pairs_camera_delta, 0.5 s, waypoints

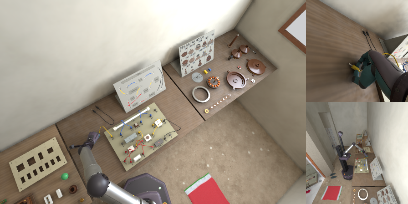R -452 286 1282, -2 40 92, 0 -92 40, 3, tips 17 31 106, 19 54 108, 7 43 71, -10 41 63, -21 40 57. Base. Camera 1323, 9 -40 -91

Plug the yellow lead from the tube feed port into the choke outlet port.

position x=-2 y=+0 z=+0 rotation rx=+0.0 ry=-11.9 rz=+5.5 grip=-1 thumb thumb_x=+0 thumb_y=+0 thumb_z=-1 index index_x=+0 index_y=-2 index_z=-1 middle middle_x=+0 middle_y=+0 middle_z=+0 ring ring_x=+0 ring_y=+0 ring_z=-1 little little_x=+1 little_y=+0 little_z=-1 | base forward=+0 left=+0 turn_left=+0.0
